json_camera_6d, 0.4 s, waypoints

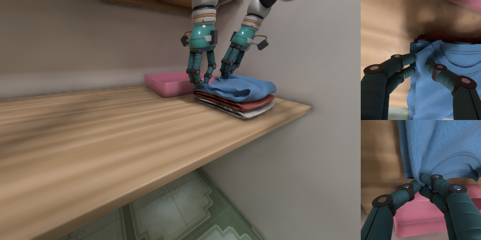R 184 -185 487, -29 79 54, -74 17 -65, 0, tips 0 -8 146, 12 6 148, -12 4 147. L 73 -126 401, 8 84 53, 75 -40 52, 13, tips 0 15 146, 12 -15 146, -12 -16 146. Base. Head 2 28. Camera 952, 0 -88 -47
{"right": {"position": [0.184, -0.185, 0.487], "rotation": [0.603, 0.590, -0.537, -0.744, 0.173, -0.646], "gripper": 0.000, "thumb": [0.000, -0.008, 0.146], "index": [0.012, 0.006, 0.148], "middle": [-0.012, 0.004, 0.147]}, "left": {"position": [0.073, -0.126, 0.401], "rotation": [-0.651, -0.356, 0.671, 0.755, -0.400, 0.520], "gripper": 0.013, "thumb": [0.000, 0.015, 0.146], "index": [0.012, -0.015, 0.146], "middle": [-0.012, -0.016, 0.146]}, "base": [0.000, 0.000, 0.000], "head": [0.034, 0.489]}

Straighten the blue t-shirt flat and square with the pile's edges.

{"right": {"position": [0.184, -0.185, 0.487], "rotation": [0.603, 0.590, -0.537, -0.744, 0.173, -0.646], "gripper": 0.000, "thumb": [0.000, 0.012, 0.136], "index": [0.012, -0.011, 0.140], "middle": [-0.012, -0.011, 0.140]}, "left": {"position": [0.075, -0.127, 0.402], "rotation": [-0.651, -0.356, 0.671, 0.755, -0.400, 0.520], "gripper": 0.000, "thumb": [0.000, 0.007, 0.146], "index": [0.012, -0.009, 0.146], "middle": [-0.012, -0.009, 0.146]}, "base": [0.000, 0.000, 0.000], "head": [0.033, 0.489]}
